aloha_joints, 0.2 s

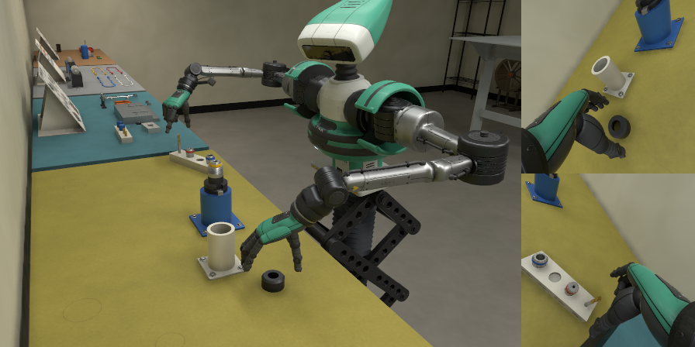R joints 97 99 -84 101 115 -61 -39, 448 -456 988, 6 3 -100, 82 57 6, 72, tips 15 -12 123, 15 106 124, 6 43 77, -10 40 70, -21 38 62. L joints 87 91 -85 107 104 -49 -26, 475 381 916, 1 0 -100, -82 58 -1, 88, tips 15 5 125, 21 -98 126, 4 -98 126, -12 -99 122, -28 -99 105. Torso joints 229. Base. Camera 851 1095 1443, -40 -84 -37, -91 42 2
[1.517, 1.590, -1.479, 1.862, 1.813, -0.862, -0.453, 0.92, 0.015, 0.005, 0.125, 0.021, -0.098, 0.126, 0.004, -0.098, 0.126, -0.012, -0.099, 0.122, -0.028, -0.099, 0.105, 1.695, 1.735, -1.471, 1.763, 2.006, -1.063, -0.675, 0.75, 0.015, -0.012, 0.123, 0.015, 0.106, 0.124, 0.006, 0.043, 0.077, -0.010, 0.040, 0.070, -0.021, 0.038, 0.062, 0.229, 0.000, 0.000, 0.000]

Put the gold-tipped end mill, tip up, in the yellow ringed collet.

[1.503, 1.580, -1.488, 1.853, 1.806, -0.849, -0.455, 0.80, 0.015, -0.003, 0.125, 0.021, -0.090, 0.126, 0.004, -0.091, 0.126, -0.012, -0.091, 0.122, -0.027, -0.093, 0.108, 1.683, 1.735, -1.484, 1.764, 2.009, -1.041, -0.687, 0.66, 0.015, -0.004, 0.125, 0.015, 0.098, 0.126, 0.006, 0.044, 0.074, -0.009, 0.040, 0.066, -0.021, 0.039, 0.061, 0.229, 0.000, 0.000, 0.000]
